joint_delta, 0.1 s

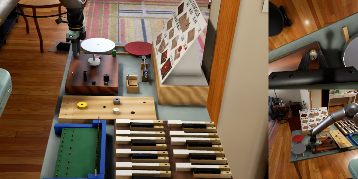R joints -47 45 11 91 -11 45 -99, 373 467 825, 0 0 -100, 32 95 0, 23. Torso joints 485. Base. Camera 542 -1275 1673, 5 86 -51, 100 -4 5

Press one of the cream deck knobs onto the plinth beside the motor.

R501499500500500501500512
